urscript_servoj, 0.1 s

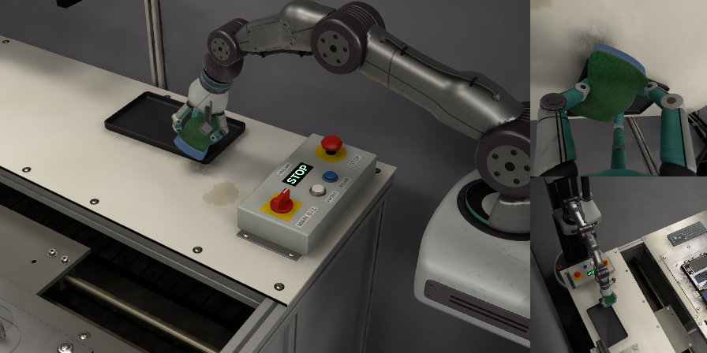R joints 4 67 49 39 -7, 657 -37 74, 42 -3 -91, 91 6 42, 51, tips 0 -39 123, 24 14 123, -25 15 123. Torso joints 716. Camera -61 880 836, 41 -68 -60, -85 -53 1
servoj([0.0640, 1.1740, 0.8558, 0.6784, -0.1207])
rq_move(147)
set_thumb([0.000, -0.039, 0.123])
set_index([0.024, 0.014, 0.123])
set_middle([-0.025, 0.015, 0.123])
set_torso([0.716])

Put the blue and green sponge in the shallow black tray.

servoj([0.1194, 1.2516, 0.7115, 0.6217, -0.2008])
rq_move(179)
set_thumb([0.000, -0.033, 0.123])
set_index([0.019, 0.011, 0.122])
set_middle([-0.020, 0.011, 0.121])
